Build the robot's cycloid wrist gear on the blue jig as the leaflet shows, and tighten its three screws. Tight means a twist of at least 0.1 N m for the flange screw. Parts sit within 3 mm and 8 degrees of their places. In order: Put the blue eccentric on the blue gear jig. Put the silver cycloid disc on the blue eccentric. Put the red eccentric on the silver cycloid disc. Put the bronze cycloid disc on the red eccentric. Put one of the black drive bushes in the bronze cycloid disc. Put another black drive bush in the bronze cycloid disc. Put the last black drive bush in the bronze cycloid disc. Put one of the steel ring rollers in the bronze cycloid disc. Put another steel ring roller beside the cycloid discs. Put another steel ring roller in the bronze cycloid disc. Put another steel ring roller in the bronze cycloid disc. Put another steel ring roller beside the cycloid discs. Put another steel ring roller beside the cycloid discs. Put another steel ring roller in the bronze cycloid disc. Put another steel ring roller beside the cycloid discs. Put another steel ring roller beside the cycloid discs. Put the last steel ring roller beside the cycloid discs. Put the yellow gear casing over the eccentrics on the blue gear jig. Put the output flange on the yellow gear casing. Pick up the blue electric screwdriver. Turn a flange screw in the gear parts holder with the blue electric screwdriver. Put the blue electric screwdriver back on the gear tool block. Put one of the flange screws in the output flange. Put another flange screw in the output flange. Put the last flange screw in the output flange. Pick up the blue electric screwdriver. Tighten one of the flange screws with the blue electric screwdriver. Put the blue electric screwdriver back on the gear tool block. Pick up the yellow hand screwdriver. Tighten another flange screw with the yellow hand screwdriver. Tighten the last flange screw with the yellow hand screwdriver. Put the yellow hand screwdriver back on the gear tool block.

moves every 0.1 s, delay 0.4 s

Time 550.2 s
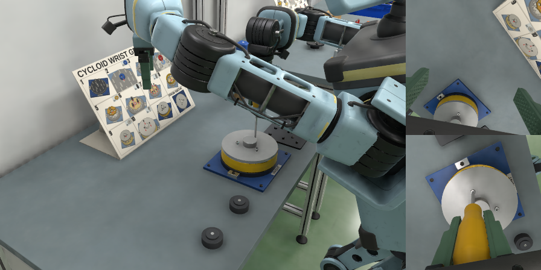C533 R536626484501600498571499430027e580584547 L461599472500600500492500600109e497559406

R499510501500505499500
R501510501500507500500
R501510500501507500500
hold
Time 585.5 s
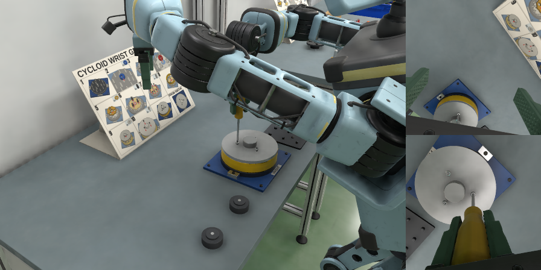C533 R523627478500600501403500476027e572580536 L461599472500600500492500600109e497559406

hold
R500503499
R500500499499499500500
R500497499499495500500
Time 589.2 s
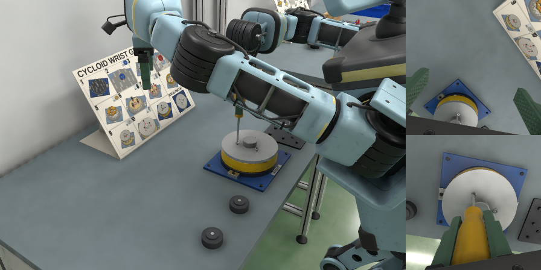C533 R523626477500600500504500600027e571583536 L461599472500600500492500600109e497559406

hold
hold
R500501500
R500504500
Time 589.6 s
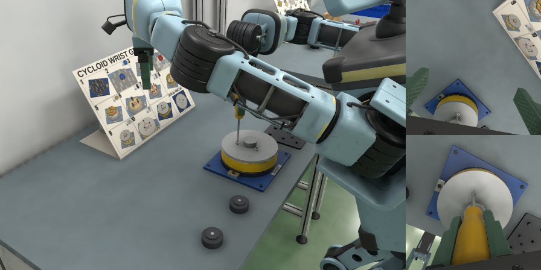C533 R523626477500600500487500599027e571583536 L461599472500600500492500600109e497559406

R500506500
R500507499
R500507500499502500500
R500507500499506500500
R500506500499512500500
R500506498500518500500
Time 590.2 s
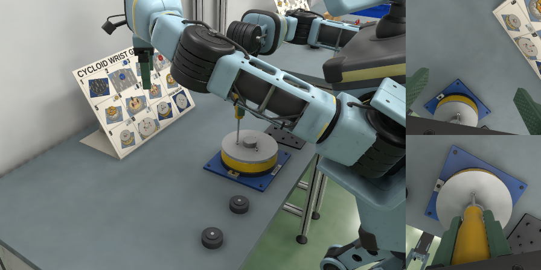C533 R523627477500600501487499599027e571583536 L461599472500600500492500600109e497559406

R500506498500526500500
R500506499499534500500
R500506500498539500500
R500506499499540500500
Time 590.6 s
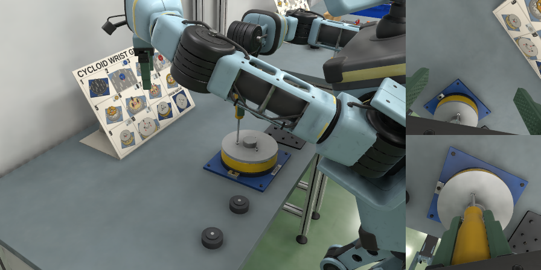C533 R523627477500600500500500600027e571583536 L461599472500600500492500600109e497560406

R499506499499540499500
R499506499499539499500
R500506499499539500500
R500506499499540500500
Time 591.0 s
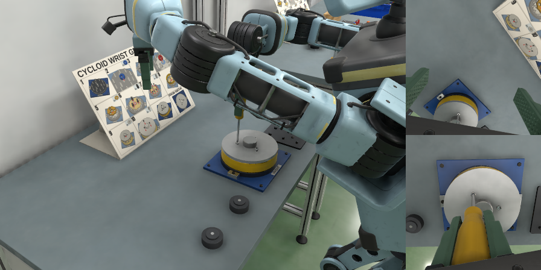C533 R523627477499600501548500588027e571583536 L461599472500600500492500600109e497559406

R500506499499540500500
R500506499499540500500
R500506499499540500500
R500506499499540500500
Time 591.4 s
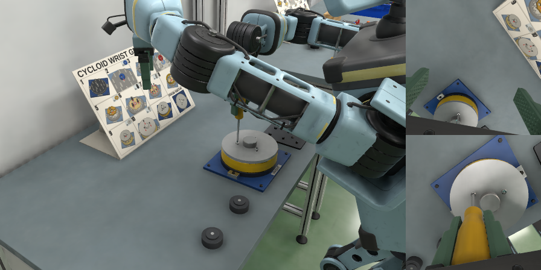C533 R523627477500600501588500547027e571583536 L461599472500600500492500600109e497559406

R500506499499540500500
R500506499499540500500
R500506499499540500500
R500506499499539500500
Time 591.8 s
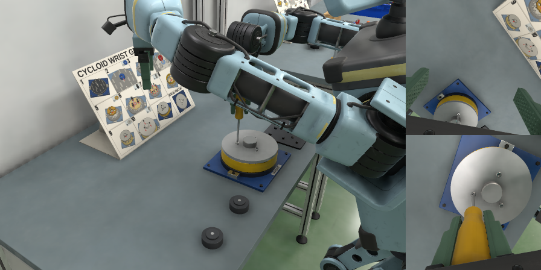C533 R523627477499600501599501489027e571582536 L461599472500600500492500600109e497559406

R500506500498539500500
R500506500498540500500
R500506499499540500500
R499506499499540499500
